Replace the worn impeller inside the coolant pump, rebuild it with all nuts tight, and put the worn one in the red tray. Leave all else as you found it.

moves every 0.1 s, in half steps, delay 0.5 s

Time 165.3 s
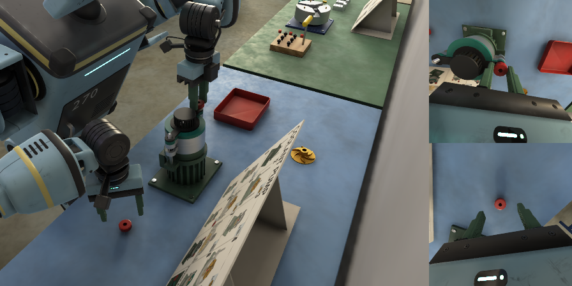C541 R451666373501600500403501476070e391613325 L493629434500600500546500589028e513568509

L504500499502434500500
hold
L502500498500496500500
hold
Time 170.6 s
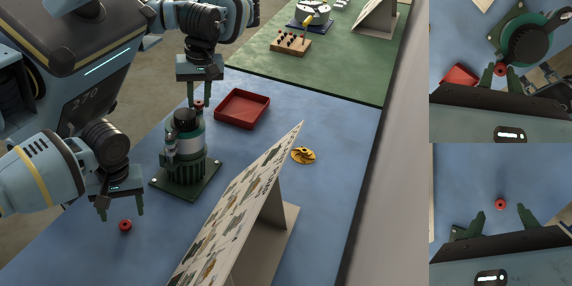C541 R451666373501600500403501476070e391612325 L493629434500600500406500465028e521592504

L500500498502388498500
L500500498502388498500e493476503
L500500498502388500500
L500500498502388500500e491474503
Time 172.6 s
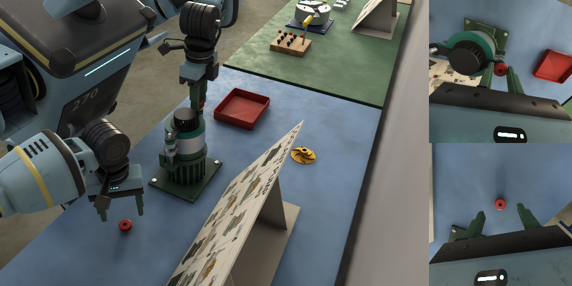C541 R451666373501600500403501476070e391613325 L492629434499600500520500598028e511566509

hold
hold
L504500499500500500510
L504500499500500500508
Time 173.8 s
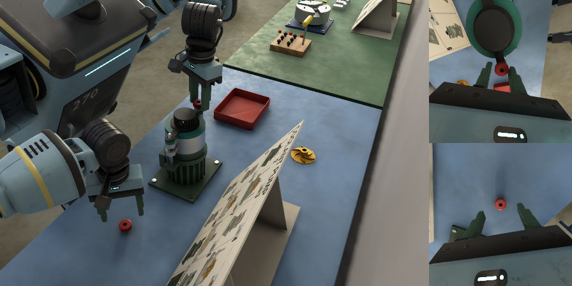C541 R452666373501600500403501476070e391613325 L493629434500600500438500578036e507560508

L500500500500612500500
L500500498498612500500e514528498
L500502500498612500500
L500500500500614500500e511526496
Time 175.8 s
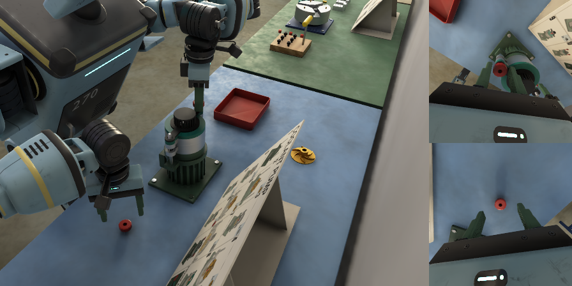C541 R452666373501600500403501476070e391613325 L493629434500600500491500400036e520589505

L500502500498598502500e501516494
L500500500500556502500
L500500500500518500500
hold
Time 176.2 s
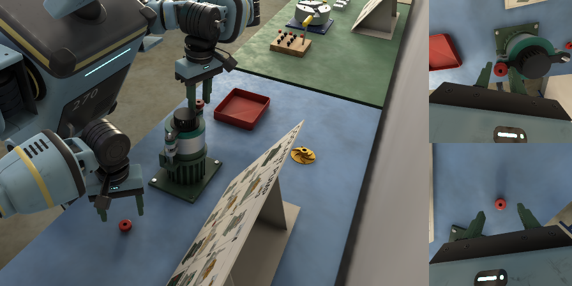C541 R452666373501600500403501476070e391613325 L493629434500600500420500441036e521594504

hold
L500500500500500500464
hold
hold
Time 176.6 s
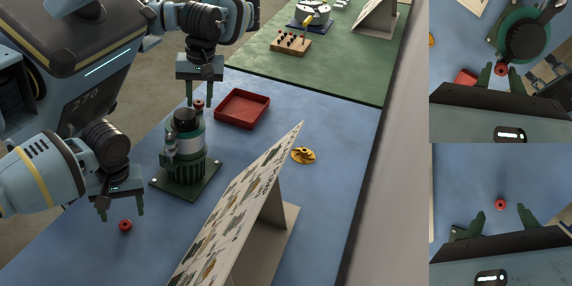C541 R452666373501600500403501476070e391613325 L493629434500600500400500503036e521597503

hold
L502500500500486500500e499484504
L502500500502444498500e496464512
L502500500502406498500e494462509
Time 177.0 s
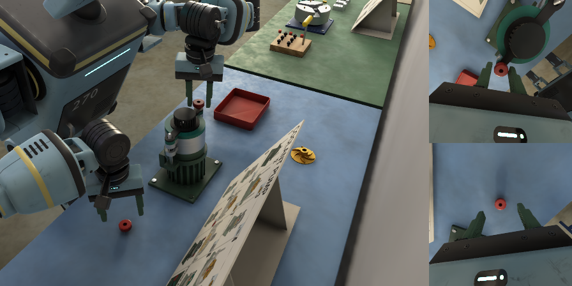C541 R452666373501600500403501476070e391613325 L493629434500600500400500504029e521597503

L502500500502390500500
L502500500502388498500e496474510
L502498500502386498500
L502498500502386500500e494472509
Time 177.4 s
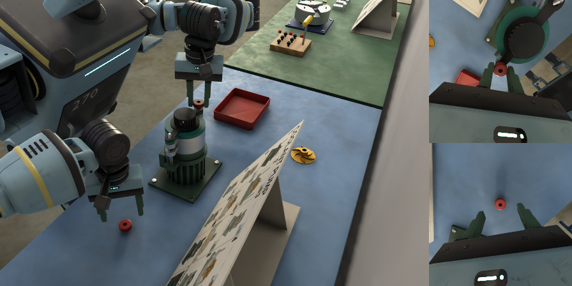C541 R452666373501600500403501476070e391613325 L493629434500600500400500500029e521596503

L502498500502388498500
L502498500502388498500
L502498500502388500500e491474503
L502498500502388500500
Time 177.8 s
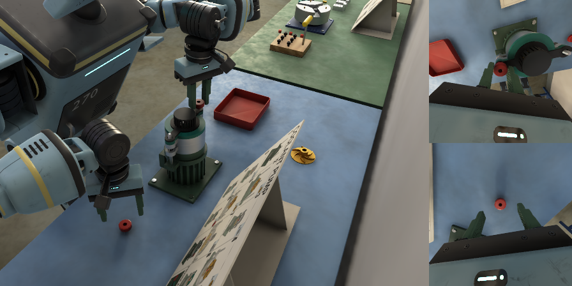C541 R452666373501600500403501476070e391613325 L493629434500600500427500432029e520589505

L502498500504390501500e489470502
L502498500504392501500e492478499
L502498498504390501500
L502498498502388500500
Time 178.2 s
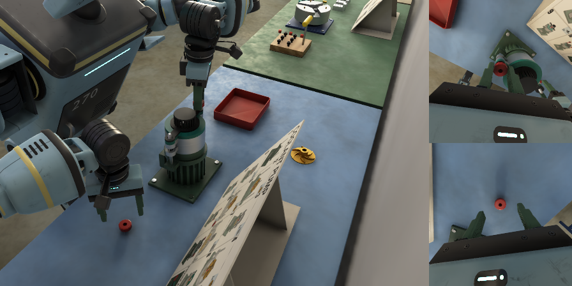C541 R452666373501600500403501476070e391613325 L493629434500600499502499400029e519584507

L502498498502388500500
L502496498502388500500e488470502
L502496498502386500500
L502496498502386500500e484466501
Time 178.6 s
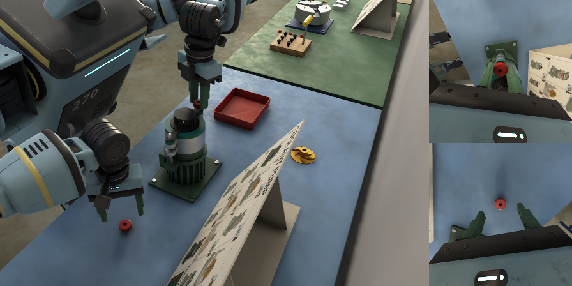C541 R451666373501600500403501476070e391613325 L493629435500600499574500433029e517579508

L504496499502388500500
L504496499502388498500
L504496499502388498500e480464501
L504496499500386498500
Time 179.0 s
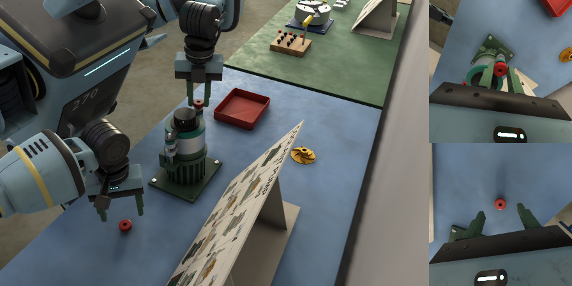C541 R451666373501600500403501476070e391613325 L493629435500600500600500509029e516574508

L504496499502386498500e476460500
L504496499502388498500
L504498501502388498500
L504500501500398498500e472466497
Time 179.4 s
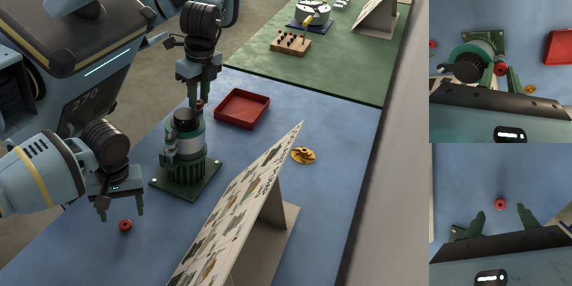C541 R451666373501600500403501476070e391613325 L492629435499600500551500586029e511566509

L504498501500438498500
L504498501
hold
hold
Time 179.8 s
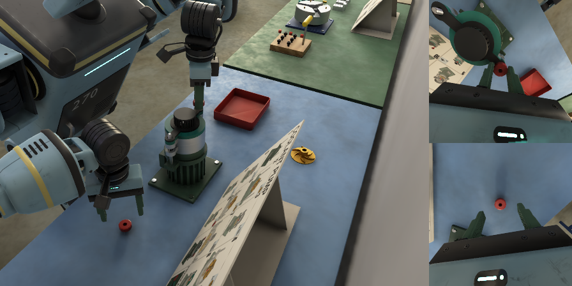C541 R451666373501600500403501476070e391613325 L493628434499600500470499595029e507559509

R503484505 L502484500e504504503
R507464509 L504466503e511512508
R511438518 L504452515500504500500e517518519
R516418523 L507454532500510500500e526528537
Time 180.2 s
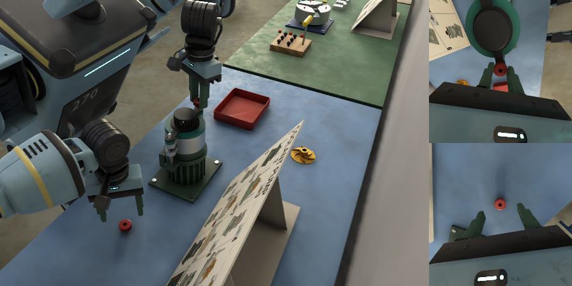C541 R451666373501600500403501476070e391613325 L493628434500600500437500578029e504556509

R518406525 L511480559500522500500e539552555
R520400528 L515516578500530500500e543566572
R521400532 L516552576500534500500
R524402536 L512576561500536500500
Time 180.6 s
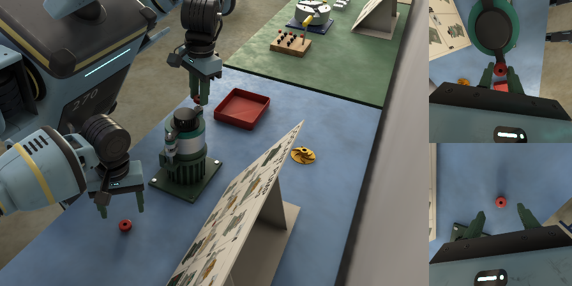C541 R452663374501600500403501476070e393611325 L493625435500600500437500578029e505557509

R531414548e561432533 L508590548502534500500
R541428560e568428542 L508594540500532500500
R553450574e577442549 L506596537500532500500
R559472583e586462557 L506596537500532500500
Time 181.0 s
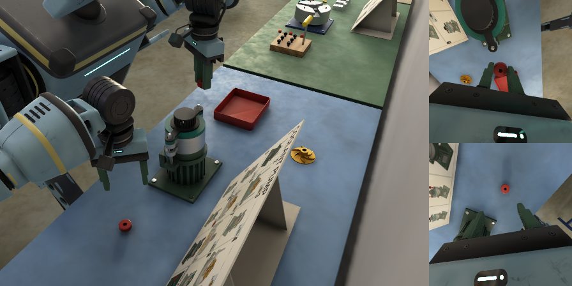C541 R456643379501600500403501476070e401603326 L495621446500600500449500586029e513567521

R561488587e587474563 L506596537500532500500
R559496587500500500500e582482566 L507594534500530500500
R556500580e570486564 L504592527500522500500
R549502569 L501584518500514500500
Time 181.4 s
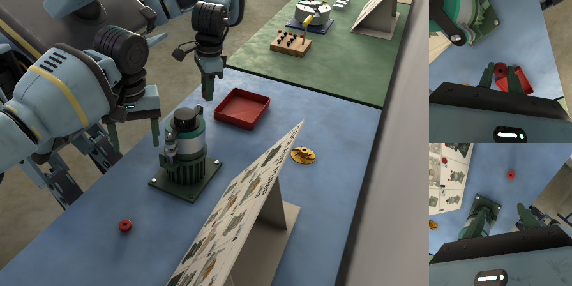C541 R463624389501600500403501476070e414589333 L498639457500600500472500596029e517579531

R535502548 L501564508
R521500530 L500542502498502500500
R510500514 L500526498e501508494
L500518500500500500500
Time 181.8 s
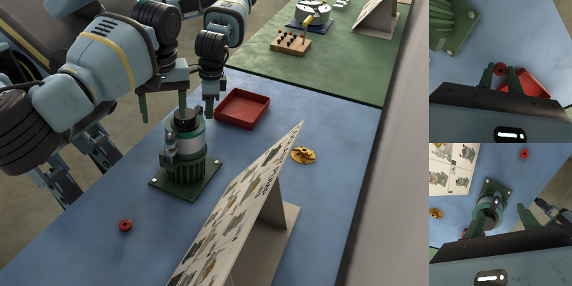C541 R477620409500600500403500476070e437582350 L500662465500600501497499600029e520593538

hold
L500508500
hold
hold
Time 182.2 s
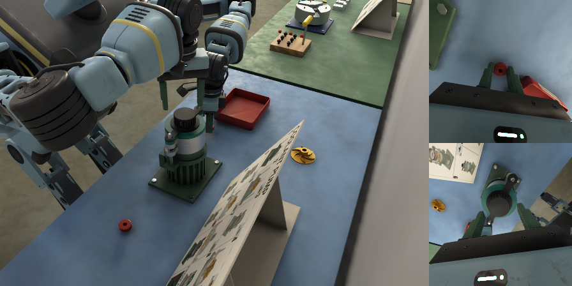C541 R484621418500600500403500476070e442581356 L500674467500600500502500600029e521599538

hold
hold
hold
R502498498
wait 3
L500508500500500500513
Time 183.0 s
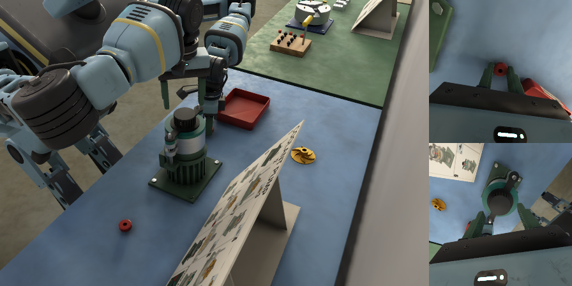C541 R484621418500600500403500476070e442581356 L500675467500600500502500600029e521599538

hold
hold
hold
R500508500 L500492500
R500520500 L500478500
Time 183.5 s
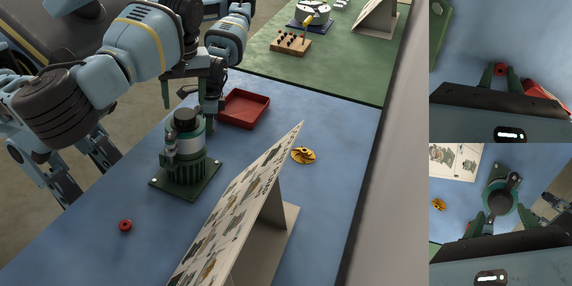C541 R484620418500600500403500476070e442581356 L500675467500600500502500600029e521599538

R502532500 L500464500
R502540500500502502500 L500452500
R500538498 L500454500
R500526500500500500500 L502466498
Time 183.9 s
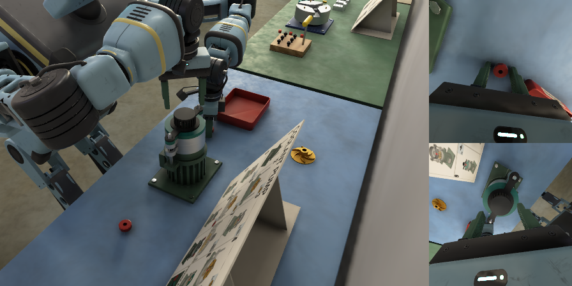C541 R485621418500600500403501476070e442581356 L500676467500600500502500600042e521599538

R500514500 L500482500
hold
hold
hold
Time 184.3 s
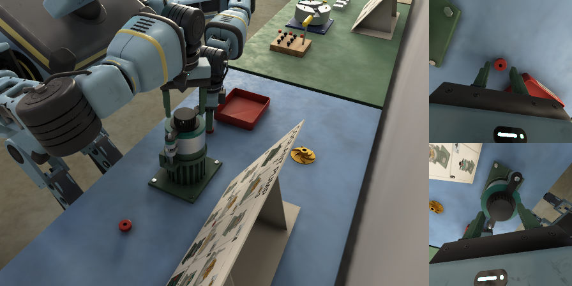C541 R485628418499600500403499477070e443584355 L500668467501600500502500600042e520596539

R500500500500500500460 L500500500500500500540
R500500500500500500460 L500500500500500500540
R500500500500500500460 L500500500500500500540
R500500500500500500490 L500500500500500500540
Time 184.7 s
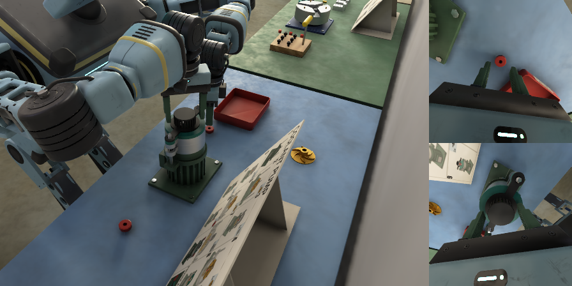C541 R485630418500600500403500477070e443586355 L500665467500600500502500600042e520594540

R500500500500500500490 L500500498500500500534
R500500500500500500490
L500500500
hold
R500492500 L500500500500524500500
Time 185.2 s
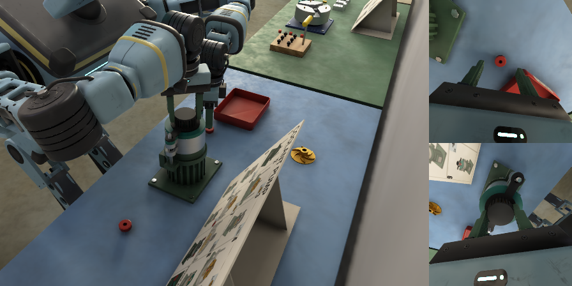C541 R485630418500600500403500477052e443586355 L500665467500600500502500600083e520594540

R500476500 L500500500500566500500e500498500
R493460493 L500500500500596500500
R479452478 L500500500500606500500e500500498
R461460457 L500500500500606502500
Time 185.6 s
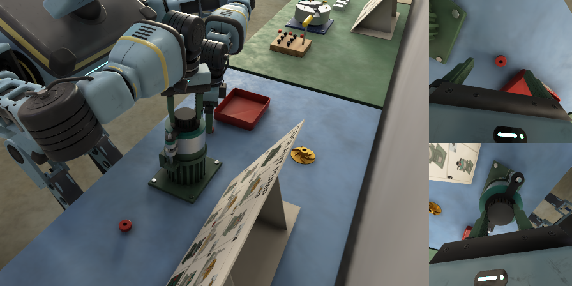C541 R485630418500600500403500477052e443586355 L500665467500600500502500600110e520594540

R444482436 L500500500500606502500
R434498424 L499492496498586500500e499496496
R428504421 L496476489498550500500
R428510421 L493452479500526500500
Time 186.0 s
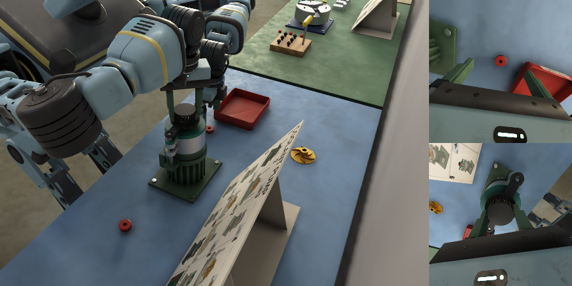C541 R484624417500600500403500477052e441583354 L500665467500600500551500586110e520594539

R430518423 L493428468500522500500
R432530424 L490410462500528500500
R433538426 L488404460500532500500
R437542429e395536462 L487402455500532500500e491446458
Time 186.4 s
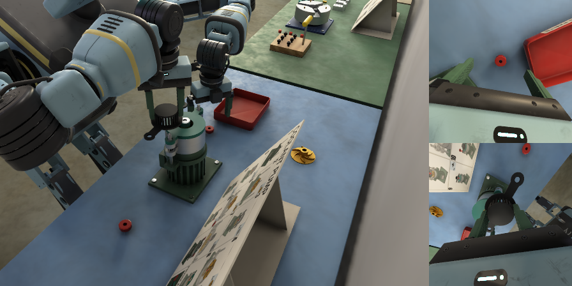C541 R473621406500600500403500477052e431583344 L500664467500600500592500539110e520594540

R438546431e391534470 L487402453500532500500
R438550431 L485406445500534500500
R437550431 L481418432500536500500
R439550429 L477440417500536500500
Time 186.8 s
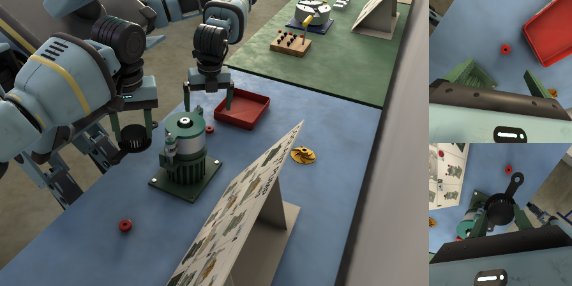C541 R458625389500600500403500477052e411589332 L498650461500600500598500519110e520587534

R439550429 L473464404500536500500e485482398
R438550431 L472484402500534500500e480488399
R437550431 L473496406500530500500e477496405
R436550433 L478500425498522500500
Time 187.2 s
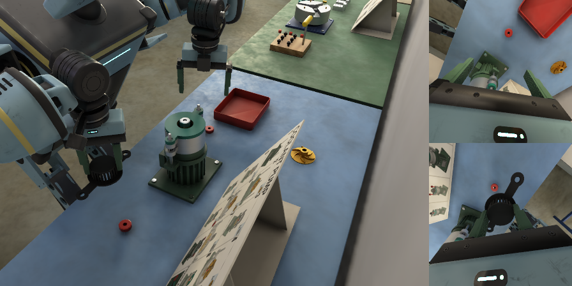C541 R442636373500600500403500477052e382600325 L494626449500600500600500491110e517575520

R438550431 L486502451498514500500
R438548431 L492500474498508500500
R438548433
R445554440e439504538 L500500498
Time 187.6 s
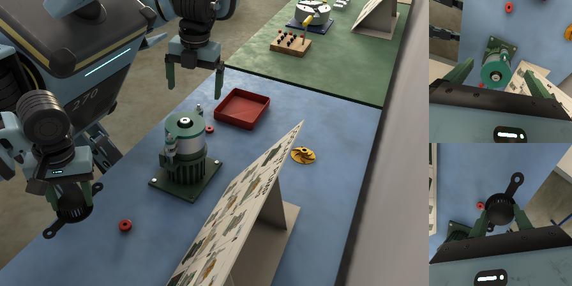C541 R430646359500600500403500477052e363605327 L489619431500600500595500468110e514572504

R459564455e459508528
R476562472e479502515
R490550488
R498536498
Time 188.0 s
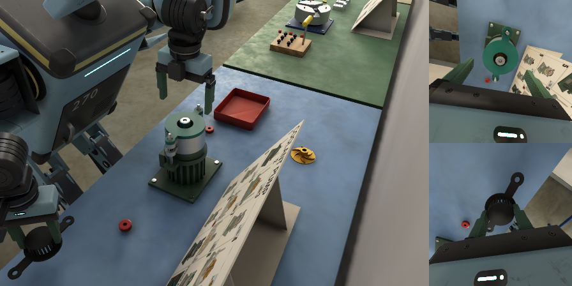C541 R417657345500600500403500477052e341607335 L485619419500600500590501456110e510573492

R502524500
R502514500
hold
hold
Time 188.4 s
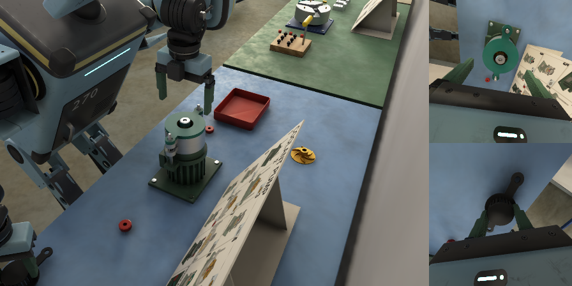C541 R407669335500600500403500477052e332608342 L485619419500600500590500456110e510573492

hold
hold
R500508500500500500518
hold
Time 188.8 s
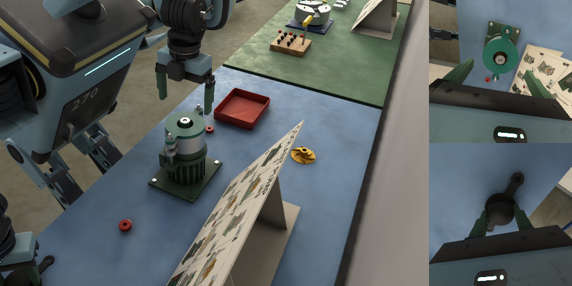C541 R407674335500600500403500477052e332608341 L485619419500600500590500456110e510573492

R500506500
L500500500
R500496500 L500504500
R500486500 L500518500
R500472500 L500536502500500498500
R500458500 L500554502
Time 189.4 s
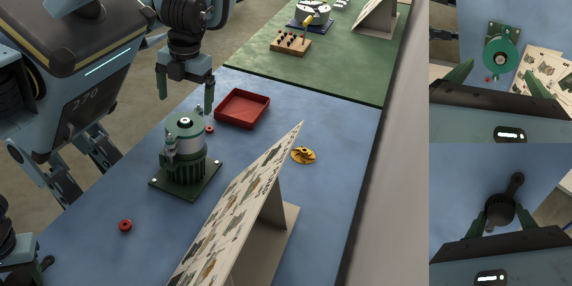C541 R407675335500600500403500477070e332608341 L485619419500600500590500456110e510573492

R500450500 L500562500500500500500
R500460500 L500552500
R500474500 L500534500e502508498
R500488500 L500516500
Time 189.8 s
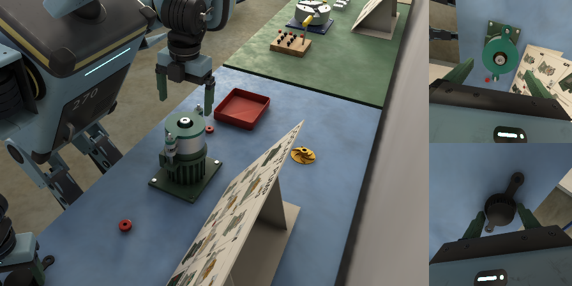C541 R407674335500600500403500477070e332607341 L485622419500600500590500456110e511575492

R500496502
hold
R500500500
R502500500500500500490 L500500500500500500460
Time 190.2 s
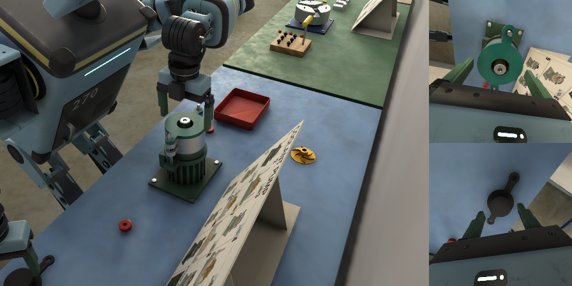C541 R407665335500600500403500477070e331607342 L485632419500600500590500456110e513579491

R510492512500498500500 L500500500500500500460
R524482526500496500500 L500500500500500500460
R539470543500492500500 L500500500500500500490
R553462558500488500500 L500500500500500500490
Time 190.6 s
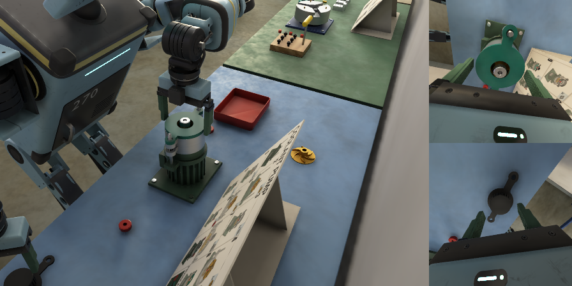C541 R407664335500600500403500477070e331607342 L485634419500600500590500456110e513579491

R562456567500486500500 L500500500500500500490
R565452572500486500500 L500496500
R567452574500486500500 L500482500
R567452574502486500500 L502466500
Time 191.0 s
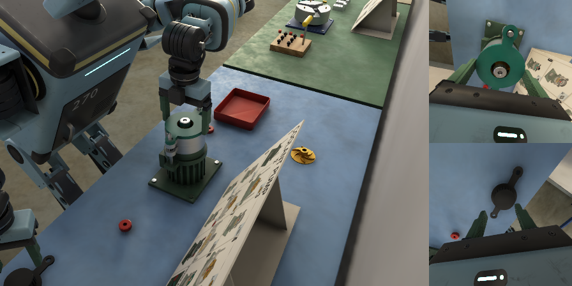C541 R411661338500600500403500475060e333607340 L485634419500600500590500456099e513579491

R567452574502486500500e618476473 L508448503e497490504
R565452574502486500500 L516438511e495474517
R567450574500484500500 L548456528e505480541
R567452574500484500500 L573484547e518500560
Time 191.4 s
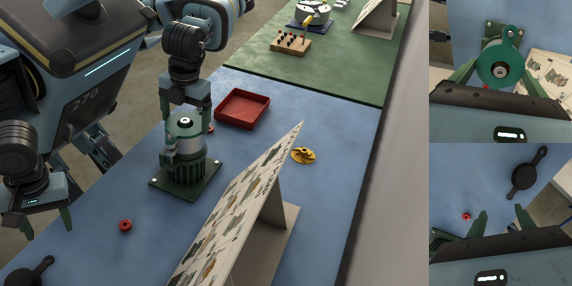C541 R424651353500600499406500465060e349607331 L485634419500600500590500456099e513579491

R567452574500486500500 L588502555e525518567
R567452574502486498500 L590508558e521518566
R566458576502486498500 L586520555
R568462576500486500500 L583530552
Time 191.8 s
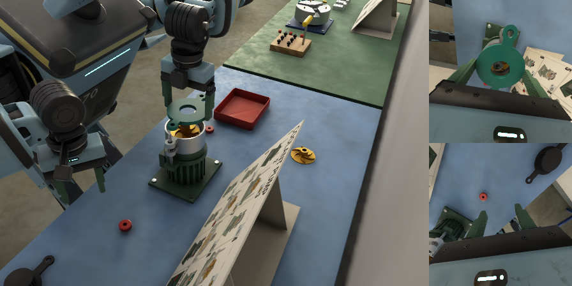C541 R438641368500600500411500455060e374602325 L488623421500600500590500456099e512576493

R570470579500484500500 L581540552
R572478581500484500500 L579548552
R572488581500486498500 L575552549e508528548
R572494579500486498500 L573554547500500498500
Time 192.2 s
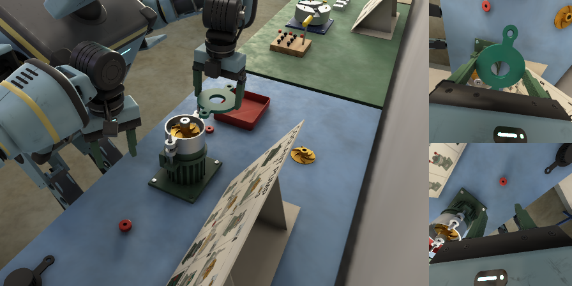C541 R455629386500600500417500445060e407593329 L509624434500600500590500456099e518579510

R567498574500486500500 L573554547
R558502564500488500500e557488558 L573556547
R543502546502492498500 L573556547
R526500529502496498500 L573554547
